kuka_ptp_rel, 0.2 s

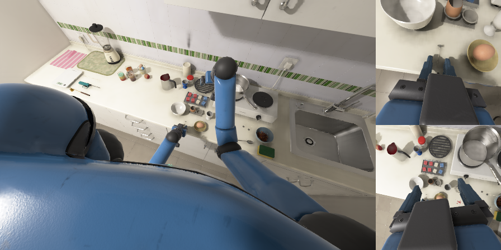R joints -31 35 107 -7 -108 7, 596 68 362, 53 20 -82, 34 -94 0, 94. L joints -7 -19 105 -8 -40 11, 466 189 19, 71 0 -70, 1 -100 0, 30. Torso joints 830. Camera 90 21 836, 43 15 -89, 33 -94 0

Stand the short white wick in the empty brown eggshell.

R: PTP_REL {A1 0.02, A2 0.05, A3 -0.15, A4 0.02, A5 0.08, A6 0.00}
L: PTP_REL {A1 0.09, A2 0.18, A3 -0.56, A4 0.05, A5 0.36, A6 -0.07}
